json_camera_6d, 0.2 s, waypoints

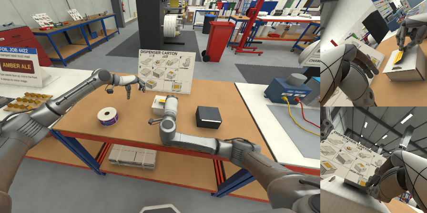R 53 -30 719, 6 -12 99, 22 -97 -13, 0, tips 17 41 134, 26 53 135, 6 54 135, -11 47 60. L -123 -90 728, 38 53 76, -82 57 2, 87, tips 6 31 123, 25 -72 135, 6 -72 136, -10 -56 129. Base. Camera 1427, 0 -72 -69
{"right": {"position": [0.053, -0.030, 0.719], "rotation": [-0.973, -0.229, 0.029, 0.223, -0.966, -0.129], "gripper": 0.000, "thumb": [0.017, 0.041, 0.134], "index": [0.026, 0.053, 0.135], "middle": [0.006, 0.054, 0.135], "ring": [-0.011, 0.047, 0.060]}, "left": {"position": [-0.123, -0.090, 0.728], "rotation": [0.425, 0.629, -0.652, -0.821, 0.570, 0.015], "gripper": 0.087, "thumb": [0.006, 0.031, 0.123], "index": [0.025, -0.072, 0.135], "middle": [0.006, -0.072, 0.136], "ring": [-0.010, -0.056, 0.129]}, "base": [0.000, 0.000, 0.000]}

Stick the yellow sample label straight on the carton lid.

{"right": {"position": [0.053, -0.030, 0.719], "rotation": [-0.971, -0.235, 0.035, 0.229, -0.965, -0.131], "gripper": 0.001, "thumb": [0.012, 0.055, 0.129], "index": [0.024, 0.047, 0.133], "middle": [0.006, 0.050, 0.133], "ring": [-0.011, 0.047, 0.060]}, "left": {"position": [-0.122, -0.091, 0.729], "rotation": [0.416, 0.633, -0.652, -0.828, 0.560, 0.015], "gripper": 0.086, "thumb": [0.006, 0.032, 0.123], "index": [0.024, -0.072, 0.135], "middle": [0.006, -0.072, 0.136], "ring": [-0.010, -0.056, 0.129]}, "base": [0.000, 0.000, 0.000]}
